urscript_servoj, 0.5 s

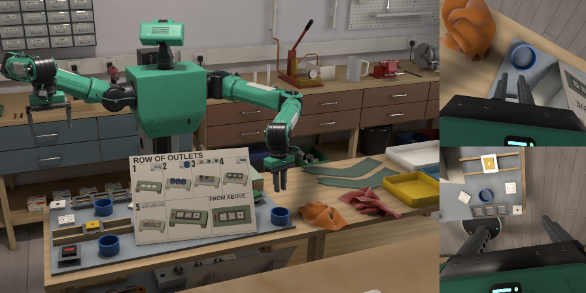R joints 4 115 11 101 117 -99 15, 440 -538 366, 0 0 -100, 0 -100 0, 110. L joints 88 29 -87 70 -98 87 -127, 751 196 130, 13 2 -99, 19 -98 1, 20. Torso joints 598. Base. Camera 2071 -631 942, -84 37 -39, 41 91 0
servoj([0.0639, 2.0020, 0.1965, 1.7599, 2.0488, -1.7263, 0.2567]) # right
rq_move(0) # right
servoj([1.5400, 0.4988, -1.5122, 1.2271, -1.7106, 1.5177, -2.2236]) # left
rq_move(208) # left
set_torso([0.598])
set_base([0.000, 0.000, 0.0000])

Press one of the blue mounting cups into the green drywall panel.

servoj([0.0662, 2.0013, 0.1960, 1.7613, 2.0494, -1.7274, 0.2578]) # right
servoj([1.5001, 0.3816, -1.5259, 1.0207, -1.7370, 1.4457, -2.3032]) # left
